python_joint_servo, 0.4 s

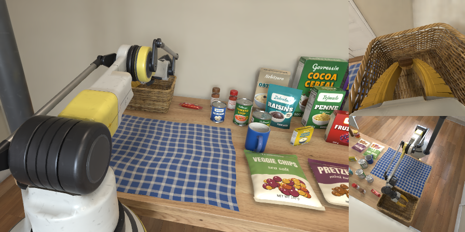R joints -45 81 109 55 90 90, 440 717 839, -58 58 -57, 71 71 0, 31. Torso joints 41. Camera -12 -364 1284, 52 72 -46, 82 -56 5
arm.servo_j([-0.790, 1.411, 1.898, 0.960, 1.565, 1.573])
arm.gripper.move(0.031)
torso.move(0.041)

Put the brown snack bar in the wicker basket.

arm.servo_j([-0.766, 1.440, 1.910, 0.959, 1.585, 1.559])
arm.gripper.move(0.027)
